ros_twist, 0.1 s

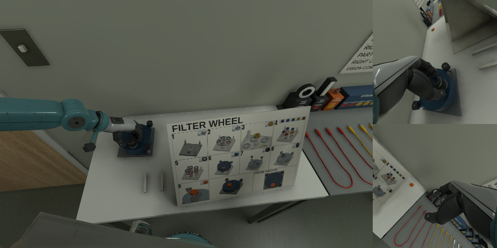R 467 -438 343, 0 0 -100, 92 39 0, 34, tips 15 22 125, 24 72 125, 6 71 125. L 419 280 81, -1 1 -100, -68 73 1, 38, tips 15 -20 125, 24 -73 125, 6 -73 125. Base. Head 10 52. Camera 121 14 621, 60 11 -79, 18 -98 0

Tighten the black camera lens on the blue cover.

right_twist: {linear: {x: 0.000, y: 0.000, z: 0.000}, angular: {x: 0.00, y: 0.00, z: 0.00}}
right_gripper: {position: 0.035}
right_thumb: {thumb_x: 0.000, thumb_y: 0.000, thumb_z: 0.000}
right_index: {index_x: 0.000, index_y: 0.000, index_z: 0.000}
right_middle: {middle_x: 0.000, middle_y: 0.000, middle_z: 0.000}
left_twist: {linear: {x: -0.004, y: -0.001, z: 0.001}, angular: {x: 0.01, y: 0.00, z: 0.91}}
left_gripper: {position: 0.039}
left_thumb: {thumb_x: 0.000, thumb_y: 0.000, thumb_z: 0.000}
left_index: {index_x: 0.000, index_y: 0.000, index_z: 0.000}
left_middle: {middle_x: 0.000, middle_y: 0.000, middle_z: 0.000}
cmd_vel: {linear: {x: 0.000, y: 0.000}, angular: {z: 0.00}}
head: {pan: 0.00, tilt: 0.00}
